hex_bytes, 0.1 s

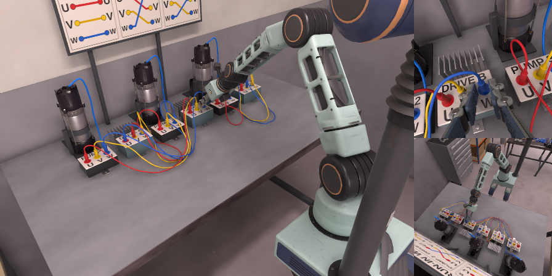R -32 631 1189, -41 70 59, 81 -2 59, 22. Base. Camera 715, -2 56 83, 100 4 0

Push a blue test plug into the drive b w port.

7B97FF792800800800D6D800800800
